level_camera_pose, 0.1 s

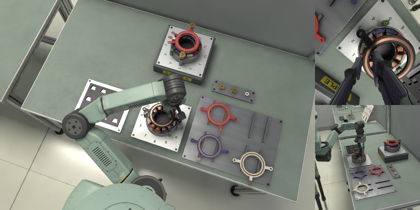R 54 1058 331, 0 100 0, -90 0 -44, 21. Base. Camera 1193, 0 95 31, 100 0 0
R513765333500600500410500456021 B500500500

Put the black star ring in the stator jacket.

R513765333500600500410500456010
